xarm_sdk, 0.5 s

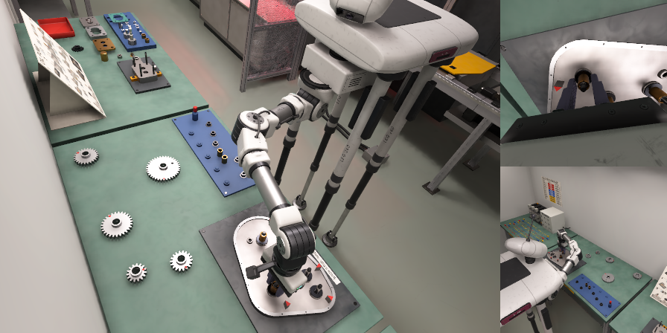R 685 452 42, 0 0 -100, 4 -100 0, 28. Base. Camera 1008 650 832, -44 -53 -72, -84 53 13
arm.set_servo_cartesian([685.2, 452.4, 42.3, -179.9, -0.1, 2.5])
arm.set_gripper_position(216)
base.move(0.0, 0.0, 0.0)

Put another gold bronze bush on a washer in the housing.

arm.set_servo_cartesian([685.2, 452.4, 56.9, -179.9, -0.1, 2.5])
arm.set_gripper_position(208)
base.move(-0.1, -0.2, 0.0)
